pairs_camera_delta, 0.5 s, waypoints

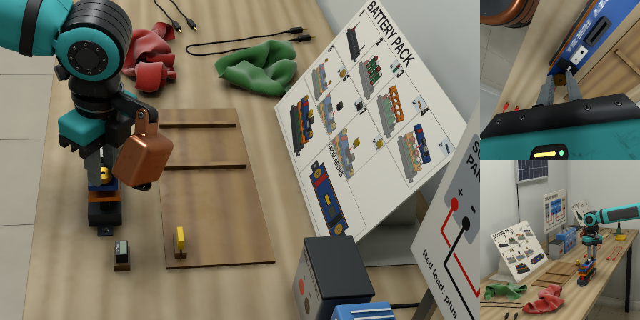R -206 17 885, -11 75 65, 54 -51 67, 23. Camera 719, 11 -75 -65

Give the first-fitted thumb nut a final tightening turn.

position x=+0 y=+0 z=+1 rotation rx=-2.9 ry=+19.3 rz=+16.9 grip=-6
